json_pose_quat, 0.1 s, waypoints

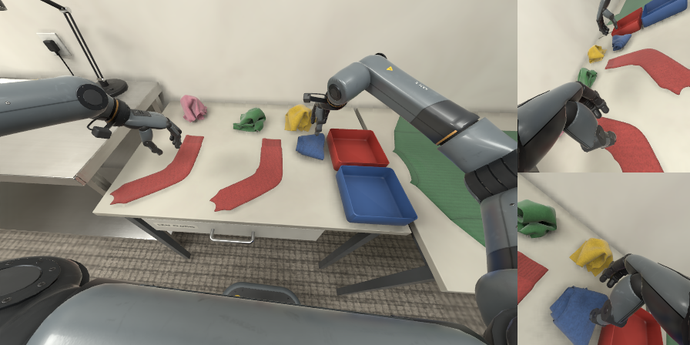R 680 -149 908, -4 -1 -100, 100 -2 -4, 53, tips 16 12 124, 27 82 125, 6 82 125, -16 82 121. L 492 332 933, 0 0 -100, -71 70 0, 36, tips 17 -20 124, 26 -73 125, 6 -73 125, -15 -74 121. Base. Head 6 52. Camera 126 8 1313, 61 6 -79, 10 -99 0
{"right": {"position": [0.680, -0.149, 0.908], "rotation": [0.012, -0.715, -0.698, 0.017], "gripper": 0.053, "thumb": [0.016, 0.012, 0.124], "index": [0.027, 0.082, 0.125], "middle": [0.006, 0.082, 0.125], "ring": [-0.016, 0.082, 0.121]}, "left": {"position": [0.492, 0.332, 0.933], "rotation": [0.001, -0.388, 0.922, 0.001], "gripper": 0.036, "thumb": [0.017, -0.020, 0.124], "index": [0.026, -0.073, 0.125], "middle": [0.006, -0.073, 0.125], "ring": [-0.015, -0.074, 0.121]}, "base": [0.000, 0.000, 0.000], "head": [0.104, 0.908]}

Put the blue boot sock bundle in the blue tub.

{"right": {"position": [0.653, -0.149, 0.900], "rotation": [-0.066, -0.749, -0.657, -0.051], "gripper": 0.059, "thumb": [0.017, 0.009, 0.124], "index": [0.027, 0.084, 0.125], "middle": [0.006, 0.084, 0.125], "ring": [-0.016, 0.085, 0.121]}, "left": {"position": [0.491, 0.330, 0.933], "rotation": [0.000, -0.393, 0.920, -0.002], "middle": [0.006, -0.074, 0.125]}, "base": [-0.001, 0.000, 0.000], "head": [0.102, 0.907]}
